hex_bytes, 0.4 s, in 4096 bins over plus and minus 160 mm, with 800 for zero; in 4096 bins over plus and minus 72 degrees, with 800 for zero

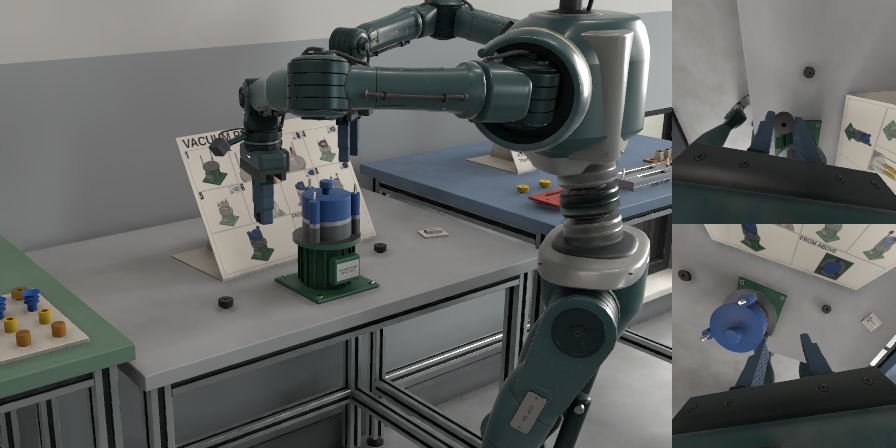R 26 407 1710, 0 100 1, 32 -1 95, 46. L -126 469 1503, 0 100 0, -40 0 91, 26. Base. Camera 655, 0 31 95, 100 0 0

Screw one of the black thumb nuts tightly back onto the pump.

74DAE195F8017FF63695F4E8AC86087FE80567AFFE800800800
